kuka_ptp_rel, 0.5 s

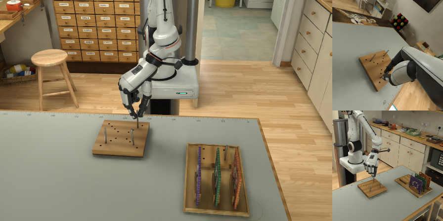R joints -7 -9 139 -67 53 95, 475 -71 90, 7 0 -100, 45 -89 3, 0, tips 22 55 177, 23 78 178, 9 64 89, -15 60 80, -31 59 72. Torso joints 455. Base. Camera 1461 37 772, -83 0 -56, 0 100 1

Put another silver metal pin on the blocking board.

PTP_REL {A1 -0.26, A2 1.16, A3 0.47, A4 -0.99, A5 -0.96, A6 2.31}
